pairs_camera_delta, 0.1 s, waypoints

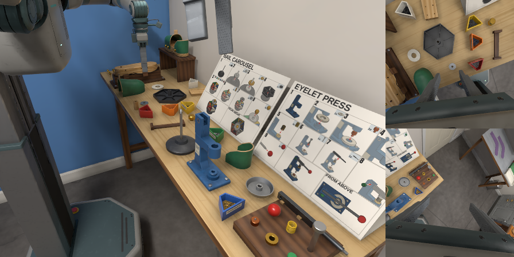R 32 -134 382, 9 99 12, -38 15 -92, 128. L -237 -301 1237, -1 85 52, 24 51 -83, 60. Base. Camera 574, 1 -86 -52

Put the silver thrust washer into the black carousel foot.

R: position x=+0 y=+0 z=+0 rotation rx=-0.2 ry=-0.1 rz=+0.3 | L: position x=-13 y=+73 z=+30 rotation rx=-0.4 ry=-0.1 rz=+0.1 grip=+1 | base forward=+0 left=+0 turn_left=+0.0
